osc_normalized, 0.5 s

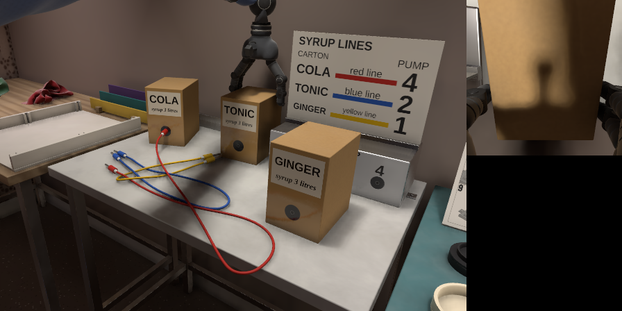R 974 222 1027, 0 0 -100, -41 91 0, 134, tips 0 -78 177, 15 78 179, -15 79 178. Base. Camera 312 -643 1295, 51 76 -40, 84 -55 2

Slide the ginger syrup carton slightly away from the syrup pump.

[-0.058, -0.004, 0.356, 0.006, -0.008, -0.006, -0.94, 0.000, -0.019, 0.000, 0.000, 0.010, -0.003, 0.000, 0.011, 0.000, 0.000, 0.000, 0.000]
